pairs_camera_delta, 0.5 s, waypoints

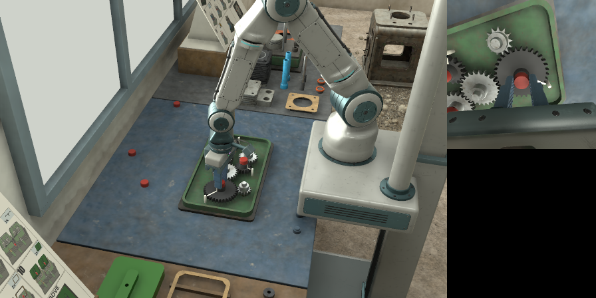R -7 92 1522, -1 80 60, -42 54 -73, 24. Base. Camera 1039, 1 -80 -60

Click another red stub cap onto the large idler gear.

position x=-3 y=-10 z=-6 grip=+17 | base forward=+0 left=+0 turn_left=+0.0
